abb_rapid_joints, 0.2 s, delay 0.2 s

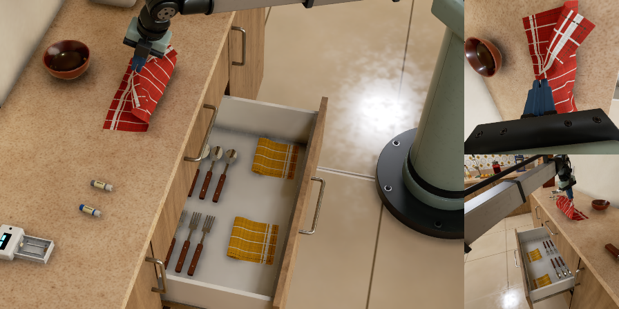R joints 9 100 218 218 -12 -83 -57, 1014 -200 548, 25 -25 -94, -69 64 -35, 2. Camera 1451 991 1770, -31 -54 -78, -86 51 -1
MoveAbsJ [9.1,100.3,218.2,218.2,-11.8,-83.4,-56.6], vmax, fine, tool0;
g_MoveTo 1.7;

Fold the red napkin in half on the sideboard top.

MoveAbsJ [12.7,98.5,262.3,262.3,-1.7,-95.7,-60.6], vmax, fine, tool0;
g_MoveTo 0.1;
